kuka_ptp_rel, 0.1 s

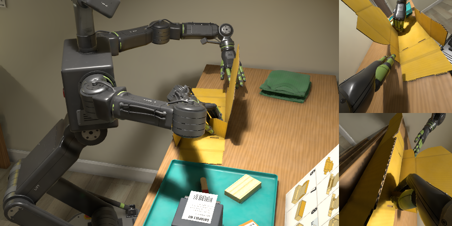R joints 95 43 -110 131 33 -64 42, 443 -103 858, 42 -30 -86, 58 82 0, 0, tips 15 40 123, 18 52 125, 3 51 124, -13 49 121, -27 49 109. L joints 88 31 -94 37 133 -83 -87, 600 239 877, 0 -5 -100, -1 100 -5, 30, tips 55 -104 75, 27 -143 97, 4 -153 102, -18 -145 97, -39 -121 88. Torso joints 337. Base. Camera 67 -1422 1732, 14 85 -50, 98 -17 -2

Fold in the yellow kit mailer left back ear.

L: PTP_REL {A1 -0.79, A2 0.82, A3 0.13, A4 2.94, A5 -0.50, A6 1.78, A7 0.59}
L: GRIP(30.0)
